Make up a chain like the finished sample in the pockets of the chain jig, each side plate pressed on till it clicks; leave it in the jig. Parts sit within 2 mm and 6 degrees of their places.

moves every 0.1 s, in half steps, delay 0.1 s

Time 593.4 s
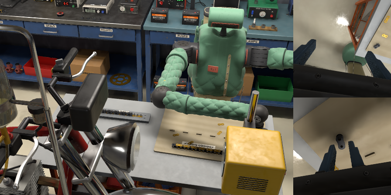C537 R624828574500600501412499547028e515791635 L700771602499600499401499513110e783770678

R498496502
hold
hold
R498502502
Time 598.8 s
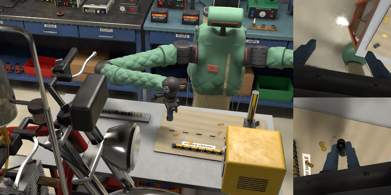C537 R523820622501600500480500598017e430792704 L700770602499600499401499513110e783770679

R408498545500522500500
R408498545500522500500
R411498546500522500500
R409498547502524500500
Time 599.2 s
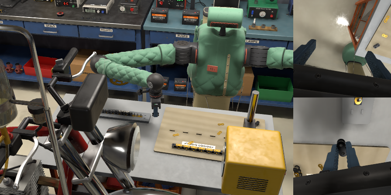C537 R504820631501600500496500600017e422793723 L700770602499600499401499513110e783771679

R413500546502522502500
R423512538500518502500
R435522534500516500500
R454524525500514500500
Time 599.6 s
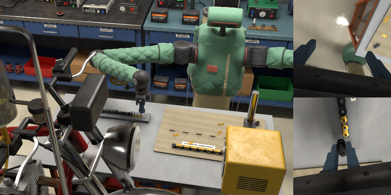C537 R486821639501600500511500599017e418795742 L700770602499600499401499513110e783771679

R469518518500510500500
R485508509
R497500505
hold
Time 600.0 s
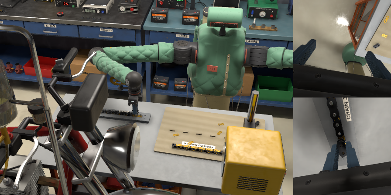C537 R478826643501600500518499598017e417797750 L700770602499600499401499513110e783771678

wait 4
R504496501
hold
hold
hold
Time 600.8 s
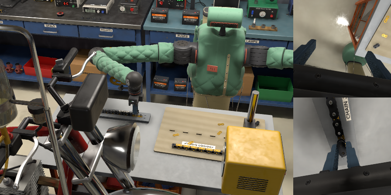C537 R479826643501600500518499598017e417797750 L700770602499600499401499513110e783771678

R502500502
hold
R502502502
hold
R500500502
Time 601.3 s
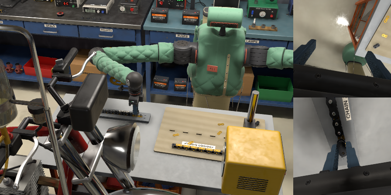C537 R479826643501600500518499598017e417797750 L700770602499600499401499513110e783771678

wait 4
R502498502
hold
hold
R500500502
hold
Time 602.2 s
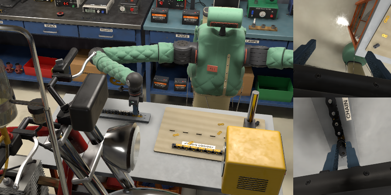C537 R479827643501600500518499598017e417797750 L700770602499600499401499513110e783771678

R500502502
hold
R502502502
R502502502
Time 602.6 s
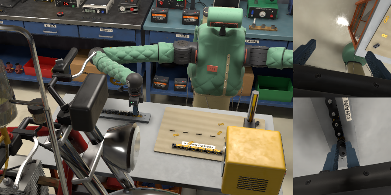C537 R479828643501600500518499598017e417797750 L700770602499600499401499513110e783771678

R502504502
R502504502
R502504502
R500504502
